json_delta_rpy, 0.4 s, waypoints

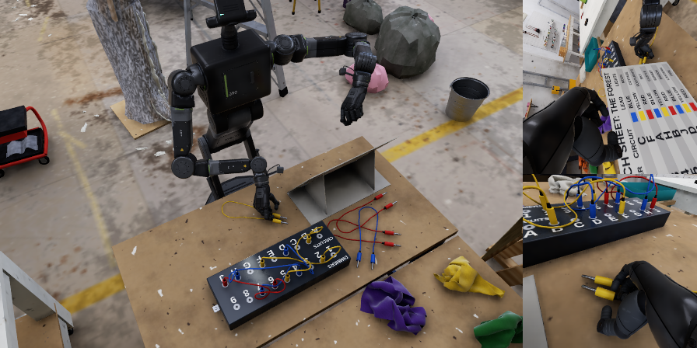R 460 -60 5, 38 32 -87, 65 -76 0, 17, tips 17 25 107, 17 69 108, 6 44 74, -10 41 66, -22 39 60. L 433 302 334, 42 10 -90, -25 97 -1, 16, tips 17 -25 106, 17 -69 108, 7 -44 74, -10 -40 66, -21 -39 59. Base. Camera 1250 -504 1365, -57 28 -77, 47 88 -3

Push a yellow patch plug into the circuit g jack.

{"right": {"position": {"x": -9.7, "y": 14.7, "z": -5.1}, "rotation": {"roll": 0.2, "pitch": -0.2, "yaw": -5.7}, "grip": 0.18, "thumb": {"thumb_x": 0.1, "thumb_y": 0.2, "thumb_z": 0.0}, "index": {"index_x": -0.2, "index_y": -0.1, "index_z": 0.0}, "middle": {"middle_x": 0.0, "middle_y": 0.2, "middle_z": -0.8}, "ring": {"ring_x": -0.1, "ring_y": 0.0, "ring_z": 0.2}, "little": {"little_x": 0.3, "little_y": 0.0, "little_z": 0.0}}, "left": {"position": {"x": -0.4, "y": -0.3, "z": 0.3}, "thumb": {"thumb_x": 0.1, "thumb_y": 1.0, "thumb_z": 0.7}, "index": {"index_x": -0.1, "index_y": 0.1, "index_z": 0.0}, "middle": {"middle_x": 0.0, "middle_y": 0.0, "middle_z": 0.1}, "ring": {"ring_x": -0.1, "ring_y": -0.3, "ring_z": -0.8}, "little": {"little_x": 0.2, "little_y": 0.0, "little_z": 0.1}}, "base": {"forward": 0.1, "left": -0.1, "turn_left": 0.0}}
